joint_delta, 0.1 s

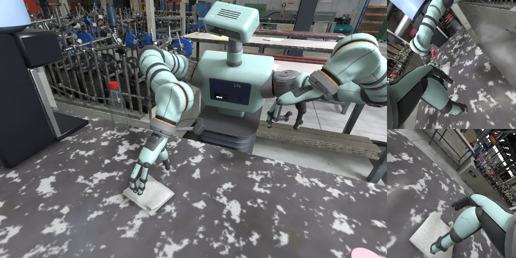R joints 132 34 -105 59 109 -78 94, 746 -58 85, 0 0 -100, 96 -27 0, 81, tips 12 -11 103, 18 88 105, 3 89 105. L joints 104 83 -50 98 151 -96 3, 545 216 192, 0 0 -100, -31 95 0, 36, tips 13 -6 105, 13 -72 105, 5 -37 62. Torso joints 80. Camera 1053 154 452, -80 -29 -52, -36 93 2

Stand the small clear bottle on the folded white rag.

R538555509558522465508480t500517502i500489501m500488500 L500501500501500501500499t500500500i500500500m500500500
